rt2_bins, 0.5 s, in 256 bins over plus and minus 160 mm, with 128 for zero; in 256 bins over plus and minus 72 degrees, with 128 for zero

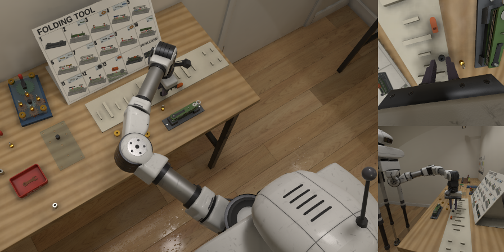R 810 -87 892, 0 0 -100, -100 -4 0, 24. Base. Camera 193 325 2143, 32 -30 -90, -52 -85 10

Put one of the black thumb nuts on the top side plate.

0 127 128 114 128 128 128 199 128 128 128
